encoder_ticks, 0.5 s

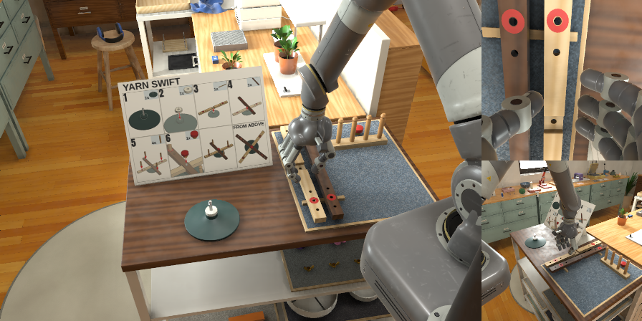R joints 0 41 4 110 -6 32 -84, 570 42 82, 1 6 -100, 23 97 6, 37, tips 0 -32 175, 30 28 178, 0 28 178, -30 28 178. Torso joints 855. Base. Camera -243 525 885, 73 -26 -64, -37 -93 -4
2050,2519,2091,3303,1975,2411,1094,37,0,-32,175,30,28,178,0,28,178,-30,28,178,855,0,0,2048

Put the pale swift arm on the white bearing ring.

2051,2565,2091,3289,1980,2374,1106,38,0,-32,176,30,28,178,0,29,178,-30,30,178,855,0,0,2048
